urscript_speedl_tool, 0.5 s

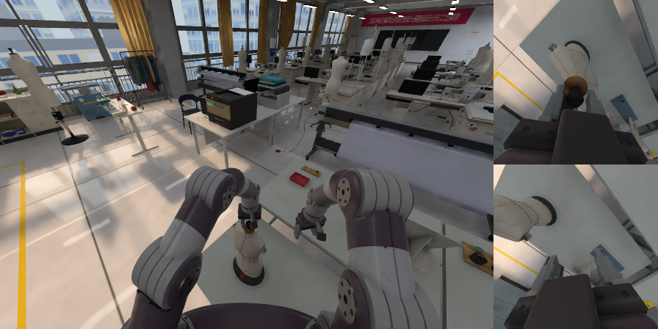R 246 655 370, 0 100 0, 98 0 19, 68. L 11 680 426, -1 100 0, 100 1 -2, 44. Base. Camera 1176, 0 61 79, 100 0 0

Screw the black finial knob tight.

speedl(in_tool([0.000, 0.000, 0.000, 0.00, 0.00, 0.00]), a=5) # right
rq_move(70) # right
speedl(in_tool([0.000, 0.000, 0.000, 0.00, 0.00, -0.15]), a=5) # left
rq_move(135) # left
set_base([0.000, 0.000, 0.000])
